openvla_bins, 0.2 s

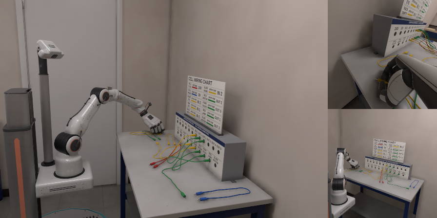R -38 197 1919, 26 84 47, 70 17 -70, 0, tips 24 53 153, 28 78 155, 9 62 97, -14 57 87, -30 57 79. Base. Camera 573, 4 -98 -20

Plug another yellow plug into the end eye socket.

128 128 128 128 128 128 0 128 129 128 128 128 128 128 128 126 128 129 126 128 129 126 128 128 128
